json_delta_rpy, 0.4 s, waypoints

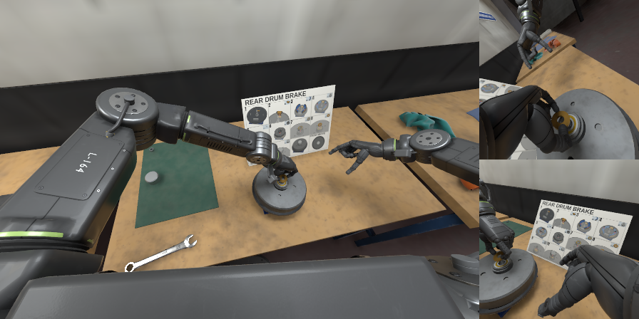R 420 -365 190, -17 53 -83, 95 31 0, 51, tips 13 -4 105, 13 82 105, 5 37 63, -8 34 55, -18 32 50. L 393 -175 135, -10 -4 -99, -27 96 -1, 15, tips 14 -20 91, 15 -58 92, 5 -38 54, -8 -35 49, -18 -34 44. Base. Head -3 54. Camera 126 -7 641, 58 -3 -81, -5 -100 0

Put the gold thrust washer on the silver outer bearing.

{"right": {"position": {"x": 0.1, "y": 0.0, "z": -0.1}, "grip": 0.62, "thumb": {"thumb_x": 0.2, "thumb_y": 0.2, "thumb_z": 0.0}, "index": {"index_x": 0.6, "index_y": 0.1, "index_z": 0.1}, "middle": {"middle_x": 0.0, "middle_y": 0.1, "middle_z": -0.4}, "little": {"little_x": 0.0, "little_y": -0.1, "little_z": 0.0}}, "left": {"position": {"x": 1.4, "y": -0.5, "z": -0.9}, "rotation": {"roll": -7.2, "pitch": 15.3, "yaw": -0.9}, "grip": 0.00, "thumb": {"thumb_x": 0.0, "thumb_y": -2.4, "thumb_z": -1.0}, "index": {"index_x": 0.6, "index_y": 4.5, "index_z": -1.6}, "middle": {"middle_x": 0.0, "middle_y": 0.0, "middle_z": -0.1}, "ring": {"ring_x": -0.1, "ring_y": 0.6, "ring_z": 0.6}, "little": {"little_x": 0.4, "little_y": 0.8, "little_z": 0.5}}, "base": {"forward": 0.0, "left": -0.1, "turn_left": 0.0}}
